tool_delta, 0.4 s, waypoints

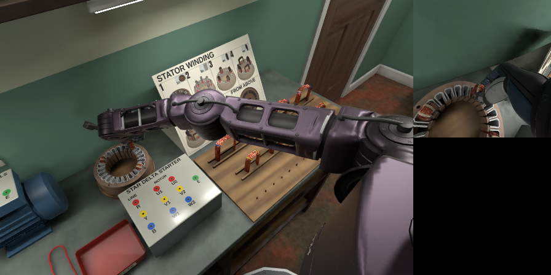R -281 587 514, -26 97 -1, 31 9 95, 0, tips 13 30 104, 14 45 105, 6 37 58, -8 34 51, -18 34 47. Base. Camera 674, -3 74 67, 100 4 0

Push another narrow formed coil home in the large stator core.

R498500507500500500500t501503500i500497500m500500501r500500500l500500500 B500500500
